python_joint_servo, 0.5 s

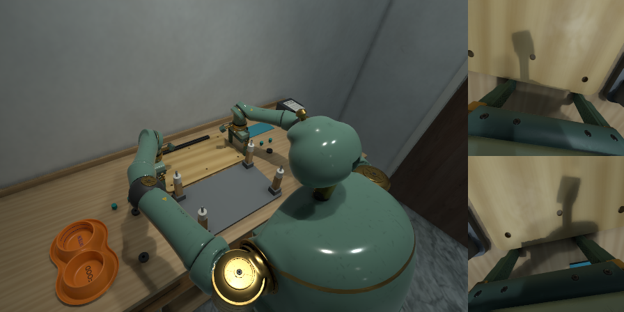R joints 106 18 -104 46 -111 98 -93, 682 -212 13, 0 -3 -100, 100 0 0, 110. L joints 107 17 -107 46 -107 96 -91, 682 208 12, 0 2 -100, -100 0 0, 109. Torso joints 206. Base. Camera -14 386 772, 57 -48 -67, -58 -81 8
right.servo_j([1.844, 0.313, -1.821, 0.803, -1.929, 1.709, -1.617])
right.gripper.move(0.110)
left.servo_j([1.862, 0.303, -1.871, 0.807, -1.872, 1.677, -1.596])
left.gripper.move(0.109)
torso.move(0.206)
base.move(0.000, 0.000, 0.000)

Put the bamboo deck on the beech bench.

right.servo_j([1.880, 0.357, -1.817, 0.843, -1.911, 1.731, -1.638])
left.servo_j([1.897, 0.343, -1.867, 0.835, -1.854, 1.702, -1.626])
left.gripper.move(0.110)
